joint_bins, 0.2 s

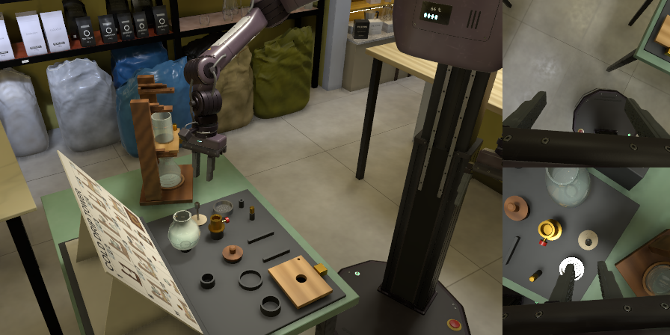R joints 9 63 -28 77 -57 -19 64, 427 -474 147, 17 3 -99, 24 -97 1, 31. L joints -55 23 -14 144 19 -67 8, 255 198 255, 34 -1 -94, 0 -100 1, 110. Torso joints 898. Base. Camera 1144 289 866, -64 -53 -56, -63 77 0

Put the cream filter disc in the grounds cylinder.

159 109 113 93 111 121 97 76 128 128 128 128 128 128 128 255 128 128 128 128
